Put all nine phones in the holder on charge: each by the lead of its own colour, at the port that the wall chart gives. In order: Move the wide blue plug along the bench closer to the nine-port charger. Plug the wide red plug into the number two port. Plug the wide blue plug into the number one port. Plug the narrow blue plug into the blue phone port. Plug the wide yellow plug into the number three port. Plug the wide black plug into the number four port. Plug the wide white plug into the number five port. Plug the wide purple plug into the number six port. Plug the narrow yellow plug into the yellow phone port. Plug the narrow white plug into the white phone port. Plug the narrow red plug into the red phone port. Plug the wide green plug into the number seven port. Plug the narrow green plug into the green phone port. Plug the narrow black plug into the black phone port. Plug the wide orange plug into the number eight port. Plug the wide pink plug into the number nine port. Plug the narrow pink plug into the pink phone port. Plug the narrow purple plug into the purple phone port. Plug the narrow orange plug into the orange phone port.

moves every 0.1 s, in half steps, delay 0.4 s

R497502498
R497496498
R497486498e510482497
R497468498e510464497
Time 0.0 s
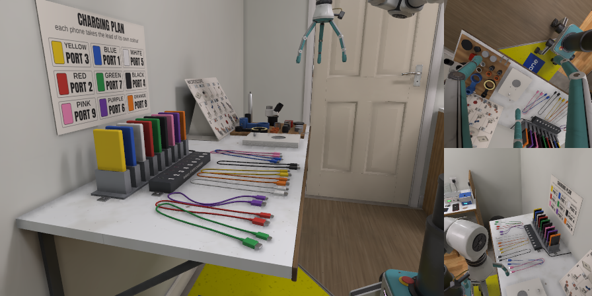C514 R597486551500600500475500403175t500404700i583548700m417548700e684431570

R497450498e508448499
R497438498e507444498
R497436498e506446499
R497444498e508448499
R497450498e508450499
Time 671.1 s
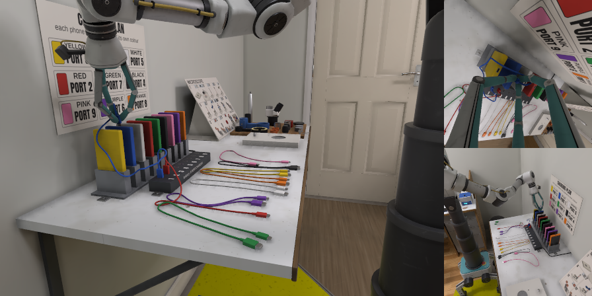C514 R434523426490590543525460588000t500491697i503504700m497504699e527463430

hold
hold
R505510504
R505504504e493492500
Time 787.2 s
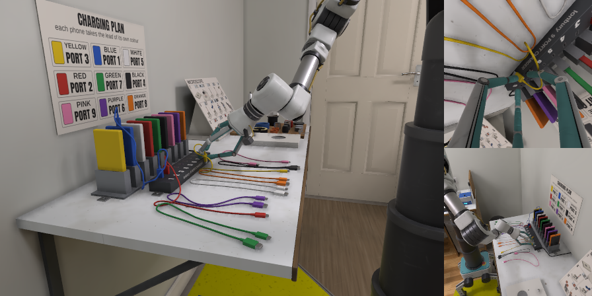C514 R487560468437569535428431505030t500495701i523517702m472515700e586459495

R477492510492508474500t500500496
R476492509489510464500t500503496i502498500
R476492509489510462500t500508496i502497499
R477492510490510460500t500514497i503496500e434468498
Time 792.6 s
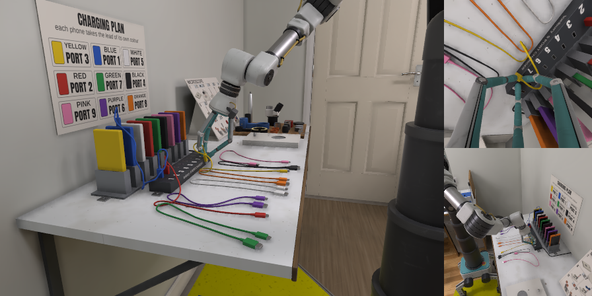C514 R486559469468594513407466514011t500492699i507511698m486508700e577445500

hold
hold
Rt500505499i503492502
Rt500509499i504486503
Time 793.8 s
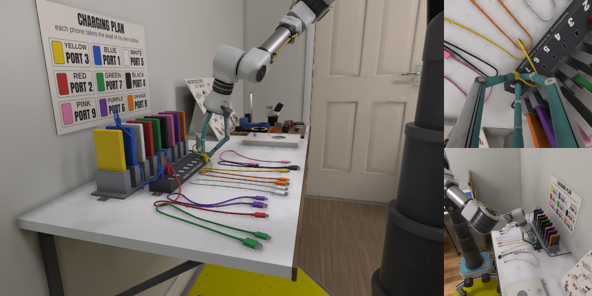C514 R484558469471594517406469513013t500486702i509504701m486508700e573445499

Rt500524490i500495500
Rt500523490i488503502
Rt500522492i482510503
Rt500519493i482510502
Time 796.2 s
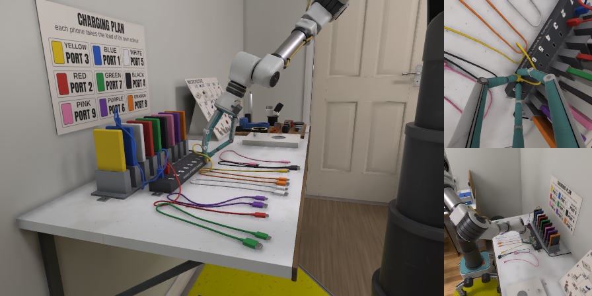C514 R486558469456590496412459523015t500493701i514492701m485510701e588443504

R484502508t500513493i516502500m482506501
Rt500513493i514504500m483507502
Rt500515493i505503501m490504503
Rt500517493i500502501m500500503
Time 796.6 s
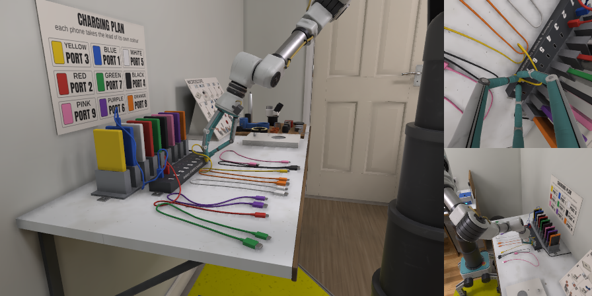C514 R486559468457590495412459523024t500495699i523499699m477514700e588444504

Rt500519494i496500500m510495503
Rt500517495m513495502
Rt500515497
Rt500515497
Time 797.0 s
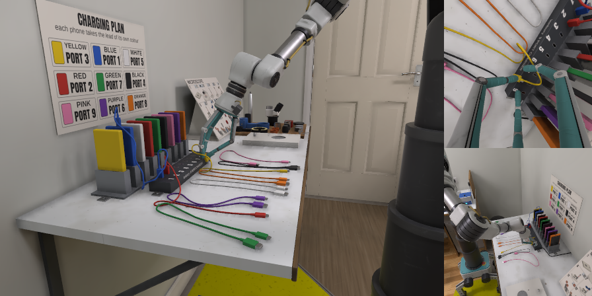C514 R486558469456590496412458523034t500495698i530502700m469518702e588444503

Rm506496500
Rt500516495m506496500
Rt500517493m507496500
Rt500517492m507496500
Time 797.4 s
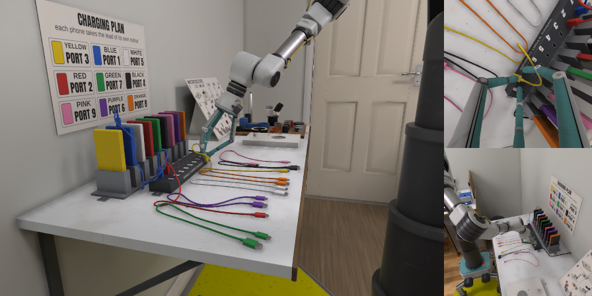C514 R486558469456590496412458523027t500495700i528502700m480516704e588443504

Rt500518491
Rt500518491
hold
Rt500518493m502496500
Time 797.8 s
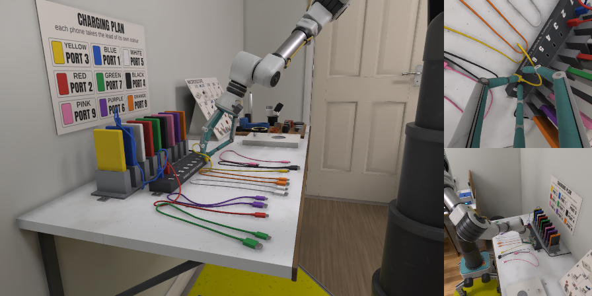C514 R486558469457590496412459523023t500496699i528502700m485516704e588443504

Rt500518494
R486506505504500505500t500516496
R492508501514504511500t500514497
R495510496528508516500t500514497
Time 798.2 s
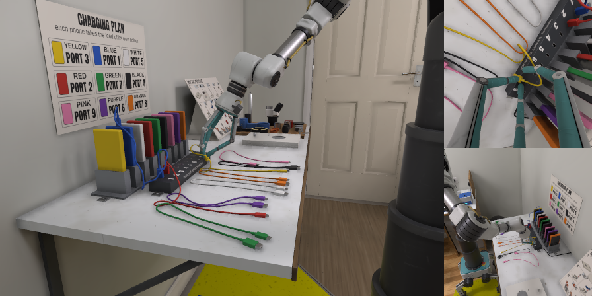C514 R486558469456590496412459523022t500496697i528502700m487516704e588443504

R496514492540512517500
R494514491541512516500
R491510496529508512500t500511496e484540475
Rt500509496
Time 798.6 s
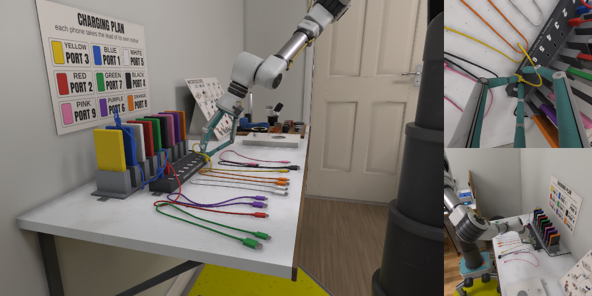C514 R487559468453588503414454522021t500497699i528502700m489515704e590447503

Rt500506496
Rt500504496
Rt500502497
Rt500502499
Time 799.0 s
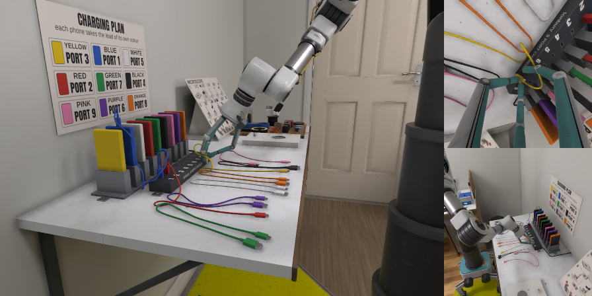C514 R487560468449583521418445517019t500499698i528502700m489514704e589454499

Rt500502502
R495506504500500507500t500503503i500501501
R498506503497502518500t500506503i500502502
R499508504496504529500t500508501i500504502
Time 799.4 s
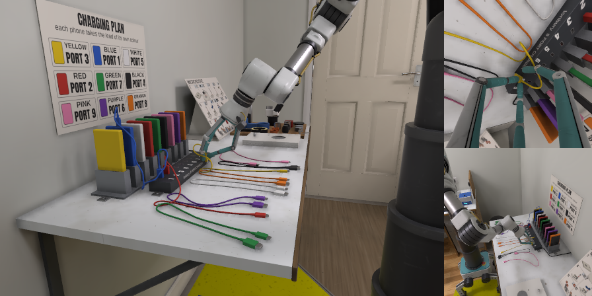C514 R486559468448583521418445517020t500495697i528501699m489513704e588454498

R501508506494504535500t500512498i500505502
R496506505496504532500t500513494i501505501
R494504505
hold
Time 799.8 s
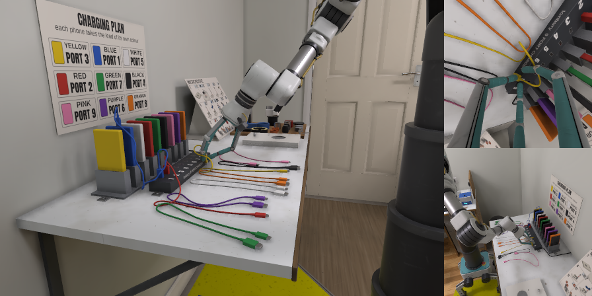C514 R487560468441578521424437519021t500494702i527501701m489513704e592455498

Rt500500497i501499498
Rt500499496i501499497
Rt500500496
Rt500496499i519512502m484510501
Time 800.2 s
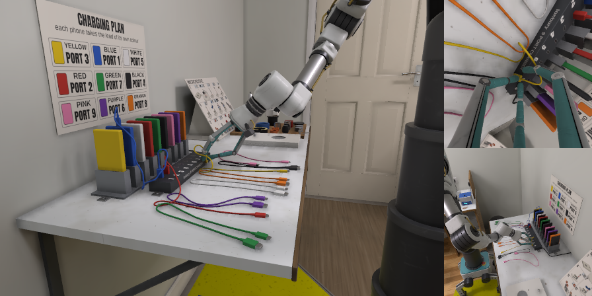C514 R487560468433572520431430521019t500497700i527502701m489514704e597459497

Rt500495502i521516504m480513503
Rt500496505i519519504m481512502
Rt500500503i516524503m483510499
Rt500503501i514528503m486508498
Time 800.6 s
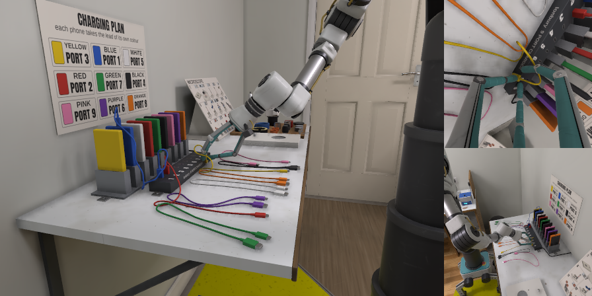C514 R486560468433571521432430520026t500491697i529499697m485515705e597459497

Rt500503499i514529503
Rt500502499i514529502m497502499
Ri514529502
hold
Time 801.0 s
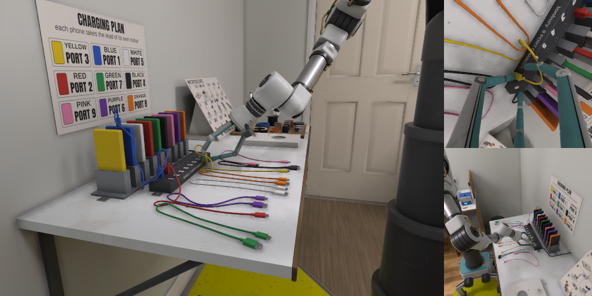C514 R487560469433571520431430520052t500489701i536503698m460530705e598458497

Ri514528502
R486494499
hold
hold
